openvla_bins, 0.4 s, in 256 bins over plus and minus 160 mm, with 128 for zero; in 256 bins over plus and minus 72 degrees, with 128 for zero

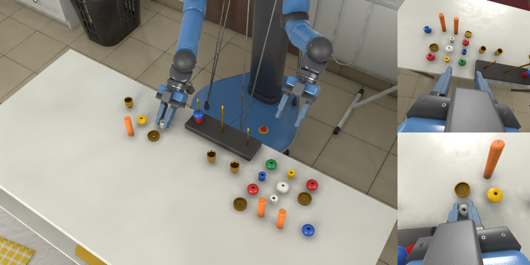R -123 -33 1567, -34 92 19, -85 -39 36, 21. L 273 -42 1388, -37 91 20, -82 -42 38, 54. Camera 1217, -4 -62 -78

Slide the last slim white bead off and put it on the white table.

128 128 128 128 128 128 132 128 128 128 128 128 128 147
